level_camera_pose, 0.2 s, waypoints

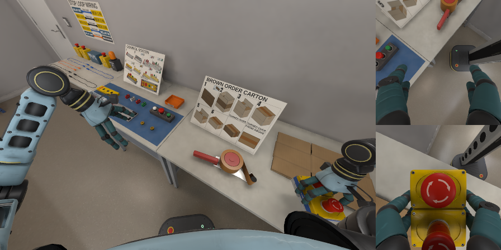R 456 502 87, -3 95 -31, -99 1 12, 85, tips 19 -50 131, 19 51 132, -19 51 132, -19 -51 132. L -232 359 282, 42 91 4, 11 0 -99, 112, tips 19 66 131, 19 -66 131, -19 -66 131, -19 66 131. Base. Head -6 50. Camera 1482, 0 77 64, 100 0 0
R614625272497595469401501512085t500500500i500500500m500500500r500500500 L442590321542591504511500401112t500500500i500500500m500500500r500500500 B500500500 E500500

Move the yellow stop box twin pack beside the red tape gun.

R599626278490595471406500533070t500537496i500445488m500445488r500555488 L442590321542591505511500401112
